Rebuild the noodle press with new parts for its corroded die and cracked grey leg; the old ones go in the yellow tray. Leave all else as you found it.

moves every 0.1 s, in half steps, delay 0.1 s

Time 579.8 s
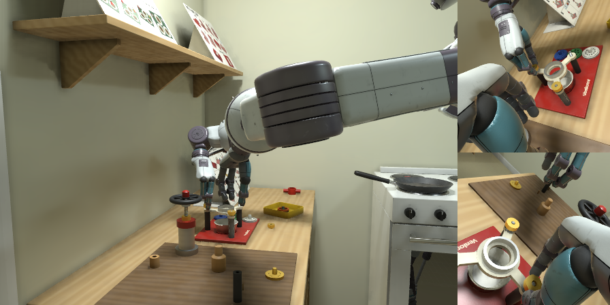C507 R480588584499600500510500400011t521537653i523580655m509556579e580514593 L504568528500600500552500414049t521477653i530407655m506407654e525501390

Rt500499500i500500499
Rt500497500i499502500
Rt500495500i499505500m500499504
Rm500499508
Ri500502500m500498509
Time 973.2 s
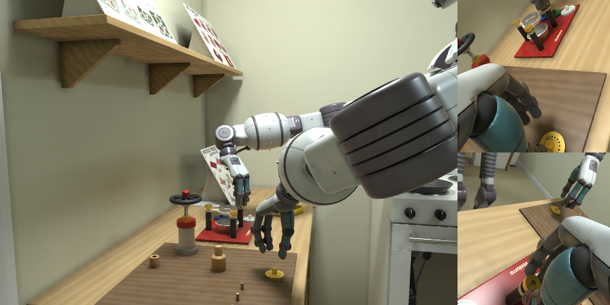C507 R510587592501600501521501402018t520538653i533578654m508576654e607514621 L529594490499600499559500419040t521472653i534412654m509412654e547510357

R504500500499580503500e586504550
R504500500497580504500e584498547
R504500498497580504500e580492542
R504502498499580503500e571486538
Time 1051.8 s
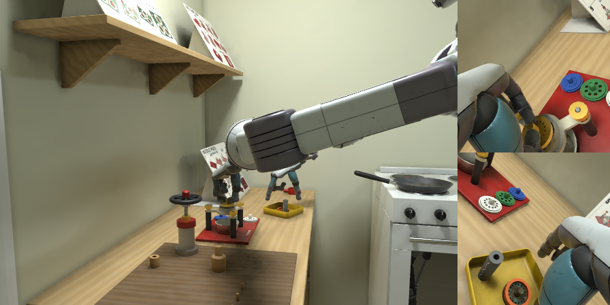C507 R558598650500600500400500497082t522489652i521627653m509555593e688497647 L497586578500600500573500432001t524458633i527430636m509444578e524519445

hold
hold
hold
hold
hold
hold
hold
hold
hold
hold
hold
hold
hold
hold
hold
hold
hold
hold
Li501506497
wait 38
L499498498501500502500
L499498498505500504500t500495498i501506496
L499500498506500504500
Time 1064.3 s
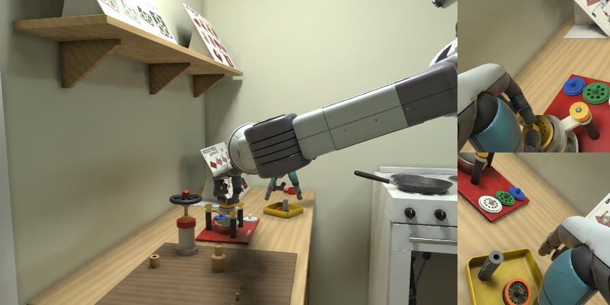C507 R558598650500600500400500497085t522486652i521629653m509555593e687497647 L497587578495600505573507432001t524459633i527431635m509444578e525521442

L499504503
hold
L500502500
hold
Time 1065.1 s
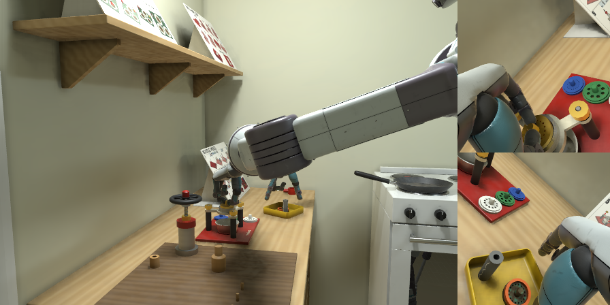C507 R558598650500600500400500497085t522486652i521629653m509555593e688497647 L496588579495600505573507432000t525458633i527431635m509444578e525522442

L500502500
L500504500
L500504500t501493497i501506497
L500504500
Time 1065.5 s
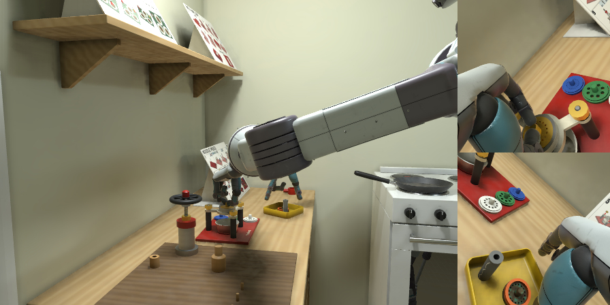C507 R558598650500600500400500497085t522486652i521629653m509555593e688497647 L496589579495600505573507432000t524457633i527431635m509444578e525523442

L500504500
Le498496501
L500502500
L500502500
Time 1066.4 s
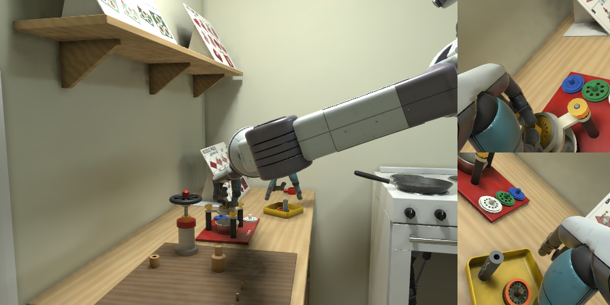C507 R559598650500600500400500497085t522486652i521629653m509555593e688497647 L496590578495600505573507432000t524457633i527431635m509444578e525522442

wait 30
Lt501495498i501505498
Lt500498499i500502499
Lt500501500i500499500
hold
Lt500502500i500498500
Lt500503500i499495500m500501504
Lt500506500i499492500m500501507
Lt500506500i499492500m500500507
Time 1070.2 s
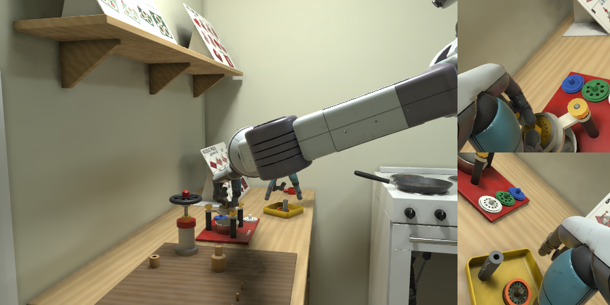C507 R558598650500600500400500497085t522486652i521629653m509555593e688497647 L496590579495600505573507432002t524459633i527429635m509445579e525522442

Lt500503500m500500508
Lm500500507
Lt500499500i500499500m500500506
hold
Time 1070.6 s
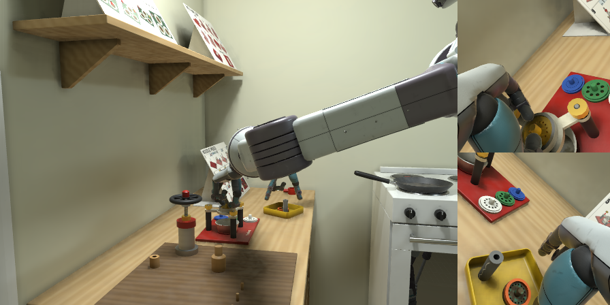C507 R558598650500600500400500497085t522486652i521629653m509555593e688497647 L496590579495600505573507432010t524464633i526421635m509446591e525522442

hold
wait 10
Rt500504501i500496501 L500492500t500501500i500499500
Rt500507502i500492502 L500482500499500498500t500502500i500498500
R499502498t500509501i500489501 L498468501496498497500
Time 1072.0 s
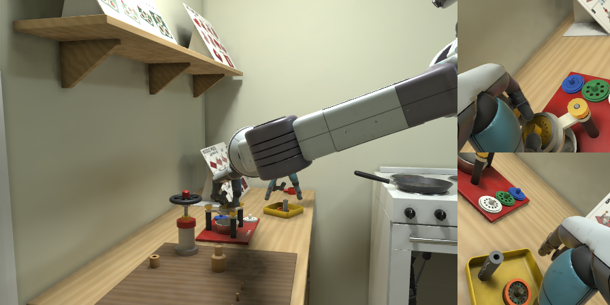C507 R558598650500600500400500497082t522488652i521627653m509555593e688497647 L496589578496600505573507432011t524464633i526420635m509445593e525522442

R501504497t500509501i500491501 L498462501495498496500
R501504497t500509500i500491500 L500462500495500494500t500502500i499498500
R501504497t499509500i500494500 L502470495495500494500
R499504498t500510500i500492500 L505474488496502497500t500502500i499498500
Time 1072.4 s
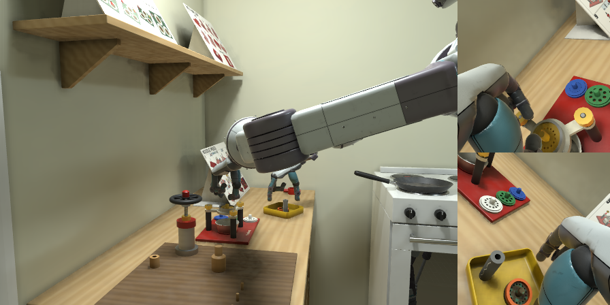C507 R559599650500600500400500497063t522500654i521613655m509555593e687497647 L496581578499600502574502433014t524466633i526418636m509445593e523517443

R499506498t500510500 L506480481497502499500i500499500
Rt500503500i500495500 L509488473t500502500i500499500e493486477
R500504500t500502500i500496500 L511496469499502498500i500499500
R500504500t500502500 L514500466
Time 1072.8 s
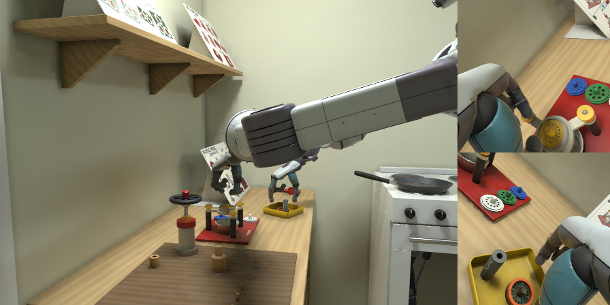C507 R558600650500600500400500497051t522509654i521607655m509555593e687497647 L498578575500600501573501432016t524467633i525416636m509445593e522515440

R500506500i500497500 L515502463499502498500i500499500
R500504500t500503500 L513502464500504500500t501501500
R500504500i500496500m500500499 L513502464i500499500
R500504500t500499500i500499500m499500500 L516502465499502498500t500502500i500499499
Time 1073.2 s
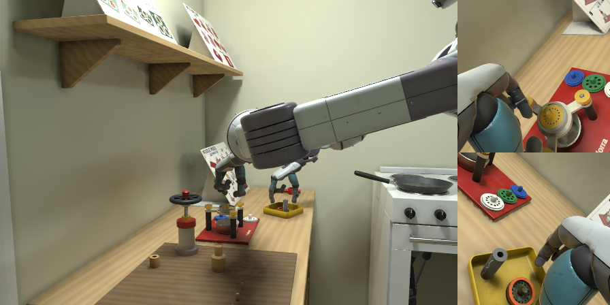C507 R558601650500600500400500497047t522511654i521603655m509555593e687498647 L501578567500600501572501431018t524468633i525415636m509445593e522515432

R500506500t500502500i500499500m499500500 L518502464499502498500
Rt500503500i500497500m500499500 L518502464i500499500
R500504500t500500499i500499500m501500500 L516500465500504500500t500501500i500498500e500492464
R500504500t500499500 L513500464
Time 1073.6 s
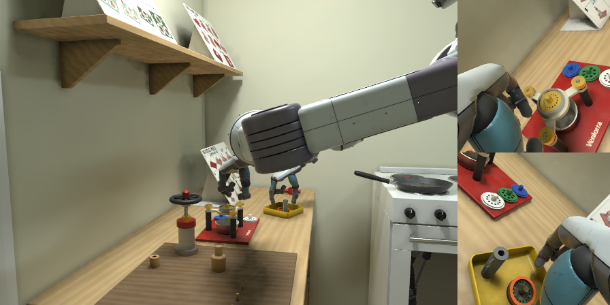C507 R558602650500600500400500497044t522513654i521601655m508554593e687498647 L504578559500600501571500430020t524470633i525414635m509445593e522516424

R500504500t500501500 L513500464t500501500
R500506500t500503500i500498500 L515502463499502498500t500501500
R500504500t500507500i501493500m500500498 L514500466t500502500i499499500
R500504500t500502500i500499500m499500500 L514504466499502498500t500501500
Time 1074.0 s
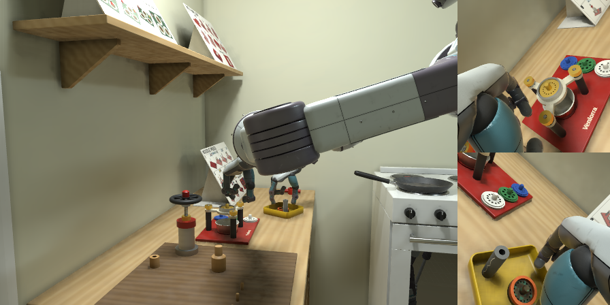C507 R558602650500600500400500497043t522514653i521600655m509554593e686498647 L508578552500600501570501428022t524471633i525412635m509445593e523515416

R500504500t500501500m500500501 L514508466499504498500i500499500
R500506500 L511510465500504500500
R500506500 L510512466500504500500
L510512470500504500500
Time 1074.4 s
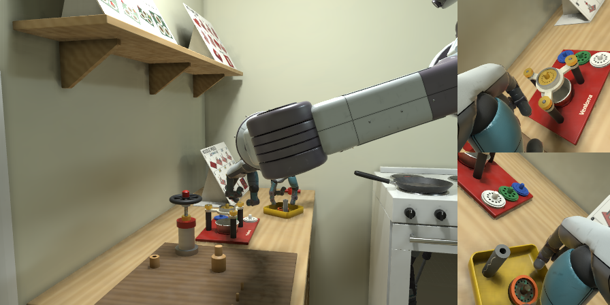C507 R558604650500600500400500497039t522517653i521599655m509554593e686499647 L511580543500600501568501426023t524472633i525411635m509445593e525516407

R501502502 L508510476499504498500e503494476
R501502502 L504508482
L503506487
L501506493
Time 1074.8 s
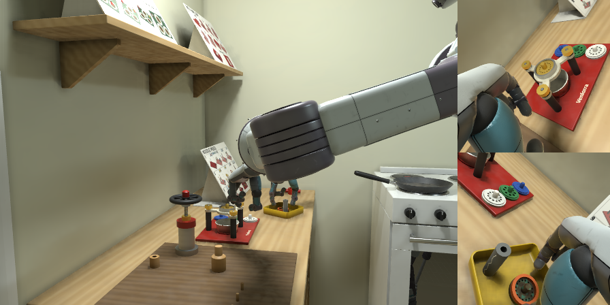C507 R559604650500600500400500497039t522517653i521599655m509554593e686499647 L512582539501600501566500425023t524472633i525411635m509445593e525516403

hold
R500500500
hold
hold
R500502500t500502500i500498500
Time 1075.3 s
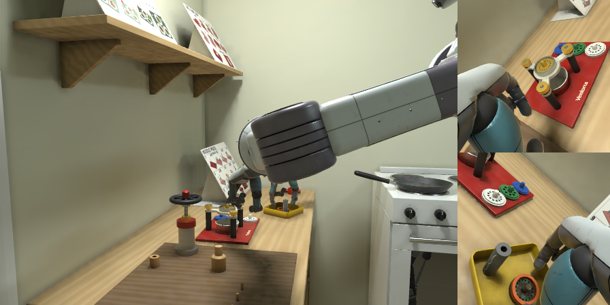C507 R559604650500600500400500497039t522517653i521599655m509554593e686499647 L512582538501600500566500425023t524472633i525411635m509445593e526516402

R500504500t500507500i501493500m500500498
R502508499t500501500i500499500m499500500
R502510499
R501510497i499502500m500500501
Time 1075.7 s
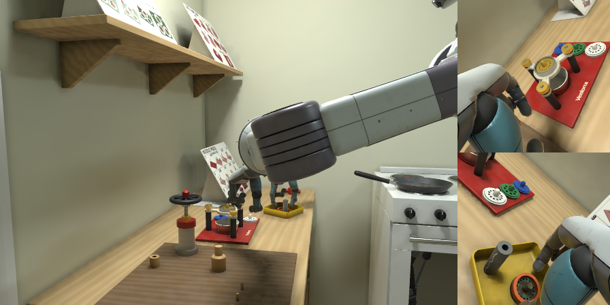C507 R559606650500600500400500497035t522520653i522596655m508554593e686500647 L512582538501600500566500425023t524472633i525411635m509445593e526516402

R499510498t500499500
R499510498
R500510500t500501500
R500508500
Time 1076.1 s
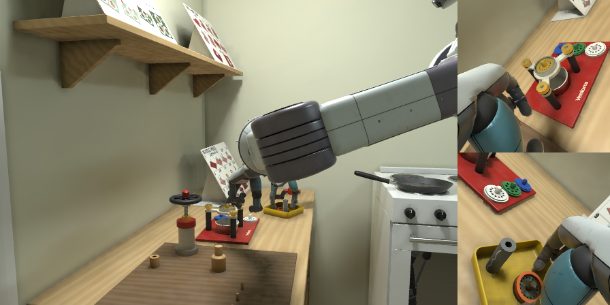C507 R559608649500600500400500497036t522519653i521597655m509554593e685500647 L512582538501600500566500425023t524472633i525411635m509445593e526516402

R499506498
R499504498
hold
hold
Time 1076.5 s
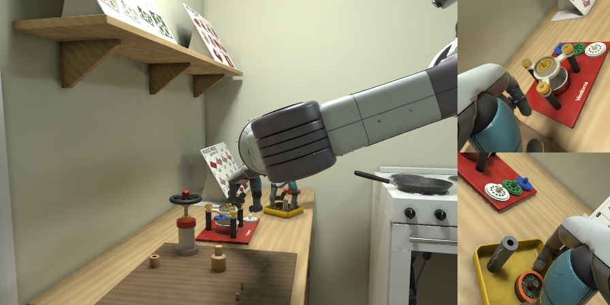C507 R559609649500600500400500497036t522519653i521597655m509554593e684501647 L512582538501600500566500425023t524472633i525411635m509445593e526516402

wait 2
Rt499502500i500498500
Rt500505500i501495500
hold
Rt500504500i500495500
Rt500504500i500495500
Rt500504500i501495500
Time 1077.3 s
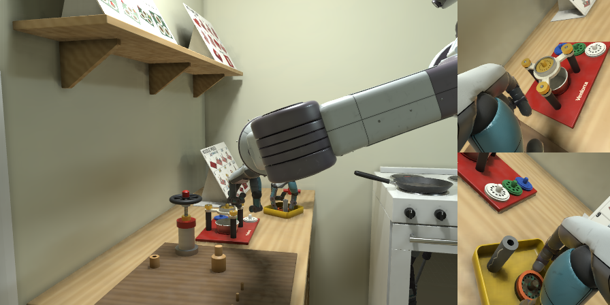C507 R559609649500600500400500497029t522524653i522592655m509554593e684501647 L512582538501600500566500425023t524472633i525411635m509445593e526516402

Rt500500499i500499500
Rt500503499i500496499m500500498
Rt500505499i500495499m500499496
Rt501506499i501494499
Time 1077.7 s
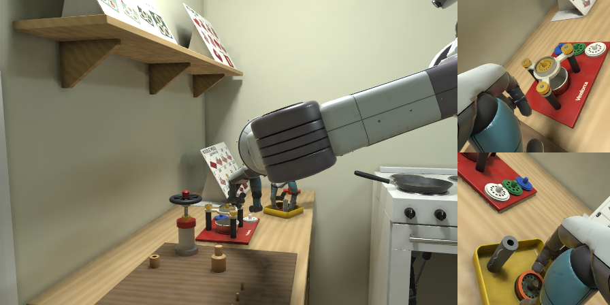C507 R559609649500600500400500497027t521525653i522589655m509554592e684501647 L512582538501600500566500425023t524472633i525411635m509445593e526516402

Rm500500496
Rm500500496
Rm500500496
Rt500505500m500500496
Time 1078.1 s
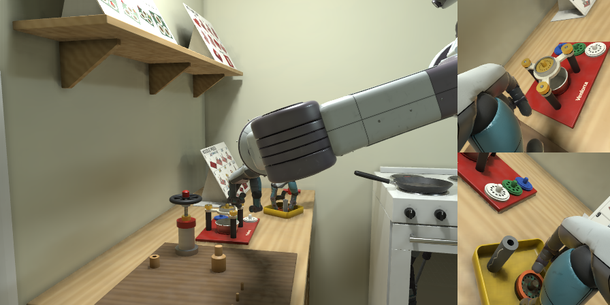C507 R559609649500600500400500497026t522526653i522589654m509554587e684501647 L512582538501600500566500425023t524472633i525411635m509445593e526516402

hold
Rm500501497
R500498500
R501494502
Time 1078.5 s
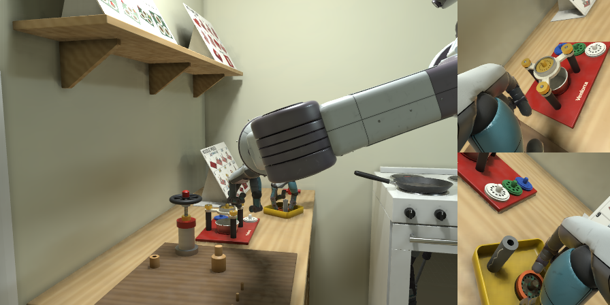C507 R559609649500600500400500497026t522525653i522589654m509555582e684501647 L512582538501600500566500425023t524472633i525411635m509445593e526516402

R500488500
R502486499
R502486499
R500486500
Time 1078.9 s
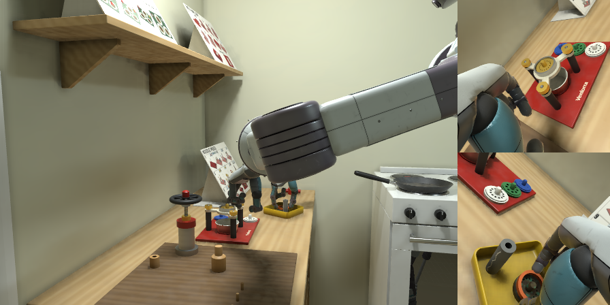C507 R559606649500600500400500497026t522525653i522589654m509555582e686500647 L512582538501600500566500425023t524472633i525411635m509445593e526516402

R498486501
R499488503
R499492503
R498494501
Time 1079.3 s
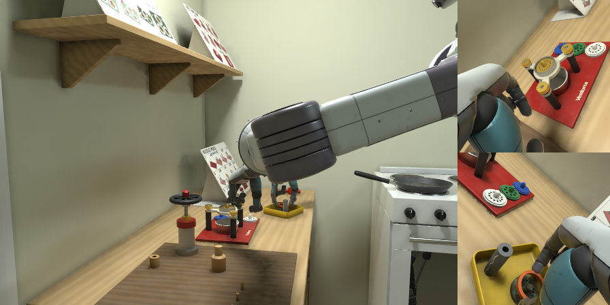C507 R559604650500600500400500497026t522525653i522589654m509555582e686499647 L512582538501600500566500425023t524472633i525411635m509445593e526516402

hold
hold
hold
R502482499
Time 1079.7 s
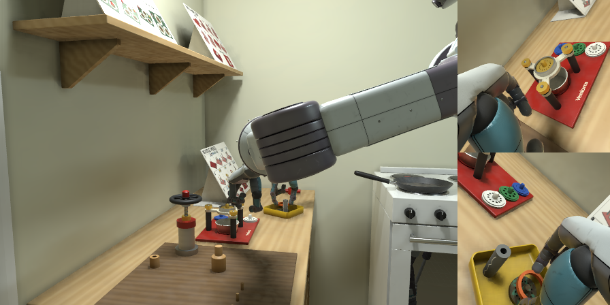C507 R559603650500600500400500497026t522525653i522589654m509555582e686499647 L512582538501600500566500425023t524472633i525411635m509445593e526516402

R502462499500498500500
R499438498500496500500
R497430495500496500500 L502500499
R486436487500496500500
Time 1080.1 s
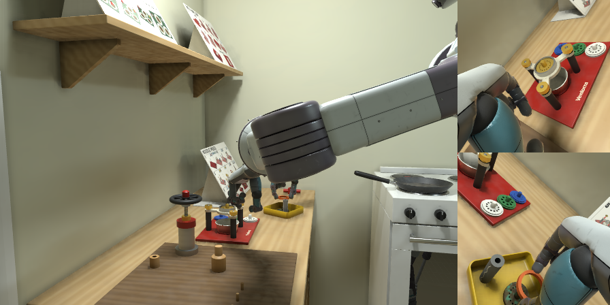C507 R558592649500600501400500495026t522525653i522589654m509555582e690496647 L512582538501600500566500425023t524472633i525411635m509445593e526516402

R474450471500494500500e487486502
R459468456500494500500
R449476448500494500500
R446486442499494498500
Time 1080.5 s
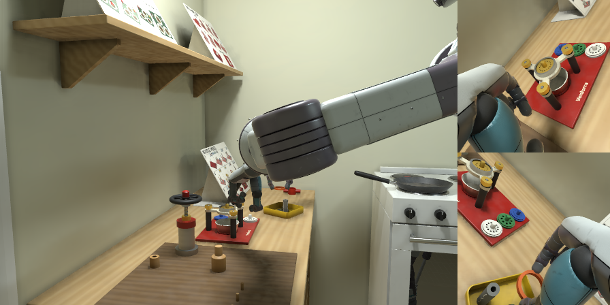C507 R551584641500600501400500490026t522525653i522589654m509555582e685495648 L512582538501600500566500425023t524472633i525411635m509445593e526515402

R446482442500494500500
R446484442500492500500
R446486442500492500500e446506500
R444486439498494501500e441504499
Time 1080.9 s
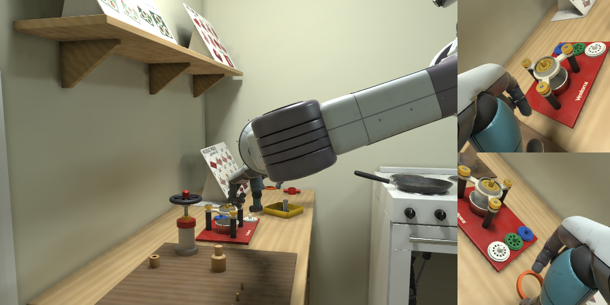C507 R539580628500600500401500485026t522525653i522589654m509555582e674497648 L512582538501600500566500425023t524472633i525411635m509445593e526516402

R444486439500494500500e442506496
R444484439501494502500e443506493
R447484440500494500500e443506493
R448490439500494500500e442508492
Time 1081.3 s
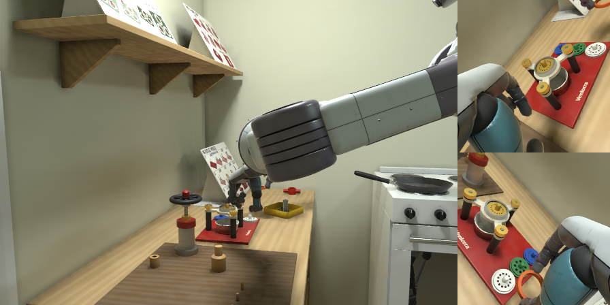C507 R528577615500600500402500481026t522525653i522589654m509555582e661498646 L512582538501600500566500425023t524472633i525411635m509445593e526515402

R447494440500494500500e441510490
R447494440501494502500e440508488
R449500441500494500500
R450502438500494500500
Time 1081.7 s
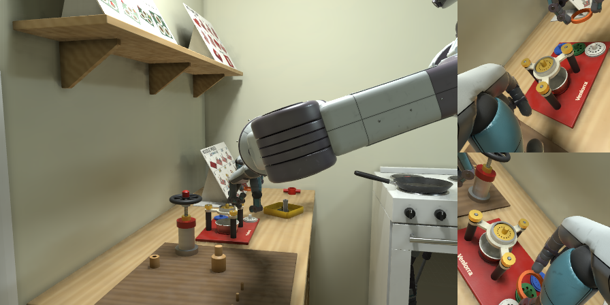C507 R516577602500600500403500477026t522525653i522589654m509555582e648500644 L512583538501600500566500425023t524472633i525411635m509445593e526516402

R448502434499496503500
R448506434501496502500
R449506436500494500500e435506475
R448504439500494500500e435504475
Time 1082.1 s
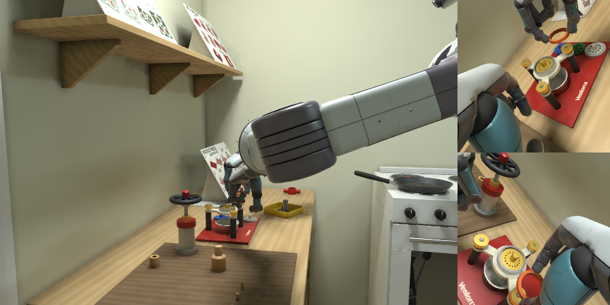C507 R506578588500600500404500473026t522525653i522589654m509555582e634503639 L512582538501600500566500425023t524472633i525411635m509445593e526516402

R451504444501494502500e442506474
R467522458
R480526479 L498496501501502502500
R494532492 L501500502
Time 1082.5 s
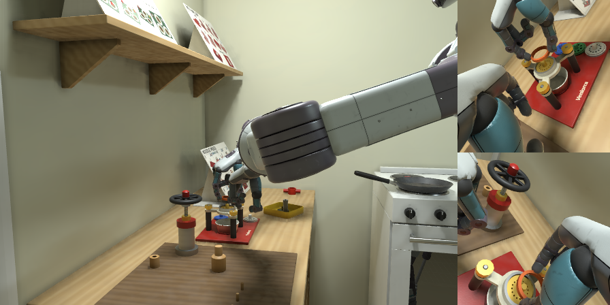C507 R498581580500600501405500470026t522525653i522589654m509555582e625505634 L512582538500600501566500425023t524472633i525411635m509445593e526515402

R499526498
R500512500
hold
hold
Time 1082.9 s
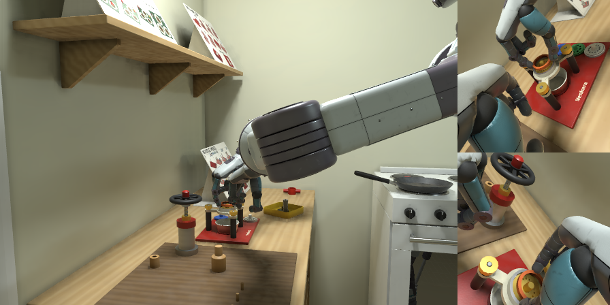C507 R498584579499600500404500470026t522525653i522589654m509555582e625507634 L512582538500600501565500424023t524472633i525411635m509445593e526516402

R500500500
hold
R500502500
R501502497
R501504497
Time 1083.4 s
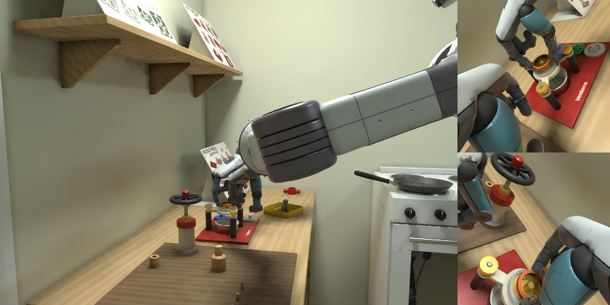C507 R498585579499600500404499470026t522525653i522589654m509555582e625507634 L512582538500600501565500424023t524472633i525411635m509445593e526516402

R501504497
R501504497
hold
Rt501506499m500500499
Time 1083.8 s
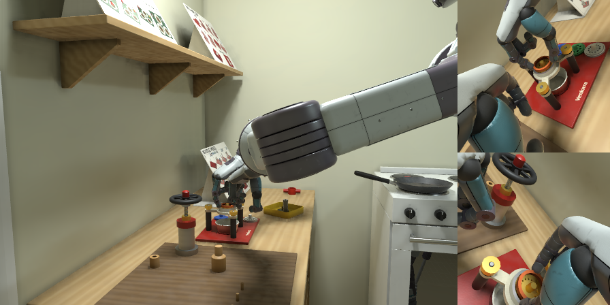C507 R498585579499600500404499470023t522527653i523587654m509555582e625508633 L512582538500600501565500424023t524472633i525411635m509445593e526516402

Rt500505499i500495499
hold
Rt499500501i500501501m500499512
Rt499501501i500500501
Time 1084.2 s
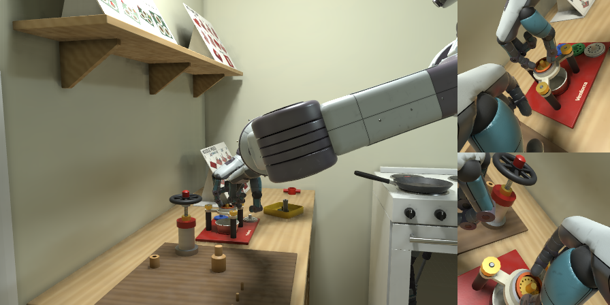C507 R498585579499600500404499470017t522532652i523583654m509554583e625508633 L512582538500600501565500424023t524472633i525411635m509445593e526516402

R500496500t500493501i499508501m500500509
R500486500499500498500t500493500
R499470498t500496500i499503500
R499458498t500497500i500503500
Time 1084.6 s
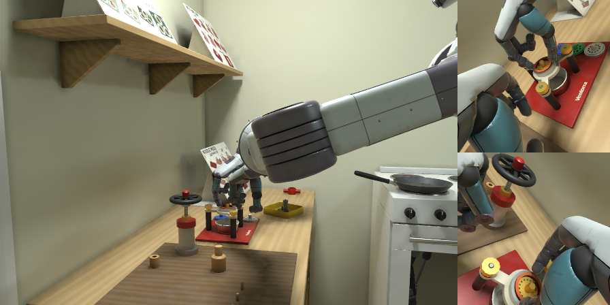C507 R498582579500600500404500470026t521525653i522590655m509554592e625506634 L512582538500600501565500424023t524472633i525411635m509445593e526516402

R505460504500498500500i500502500
R511468512500496500500t500495500i499505500e513478512
R518478522500496500500t500498500i500502500
R525492532500494500500t500496500i500504500
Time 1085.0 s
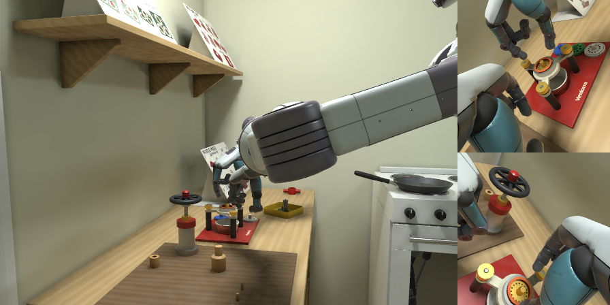C507 R500575581500600500405500468031t521522653i522594655m509554592e627502636 L512582538500600501565500424023t524472633i525411635m509445593e526516402

R532500536499492498500t500498500i500502500
R534500536499492498500t500495500i500505500
R533500535500490500500t500498500i500502500
R534502536500490500500t500496500i500504500
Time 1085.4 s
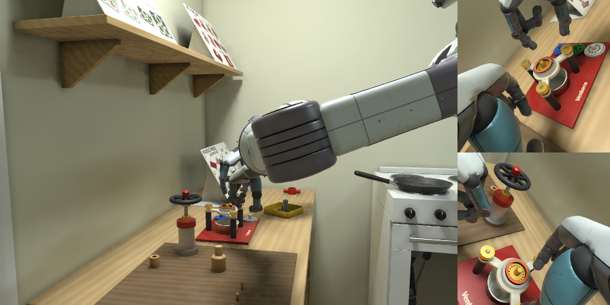C507 R506575588500600500407500464037t521519653i522598655m509554592e633502639 L512582538500600501565500424023t524472633i525411635m509445593e526516402

R536504535499492498500t500498500i500501500
R536502535499492498500t500497500i500502500e539490514
R535502538500492500500t500498500i500502500
R533500539500492500500t500498500
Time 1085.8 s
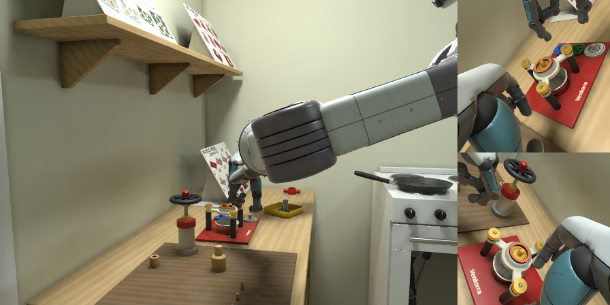C507 R514575595500600500410500457041t521516653i522600655m509554592e642501642 L512582538500600501565500424023t524472633i525411635m509445593e526516402

R535502538499492498500t500498500i500502500
R533500535499492498500
R531502534500492500500t500498500
R528504528500494500500t500499500i500501500
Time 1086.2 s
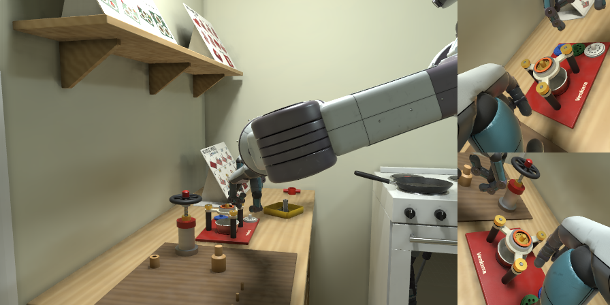C507 R521575604500600500413500451044t521514653i522602655m509554592e651501644 L512582538500600501565500424023t524472633i525411635m509445593e526516402

R521504523500494500500
R514502515
R508500512499498498500
R505500504
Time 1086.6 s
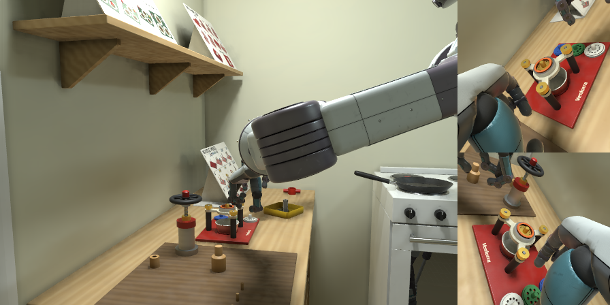C507 R525576608500600500414500449045t521513653i522603655m509554592e655501645 L512582538500600501565500424023t524472633i525411635m509445593e526516402

hold
hold
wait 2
Lt500503505i500496507m499500505
Lt500513515i501483517m498494527
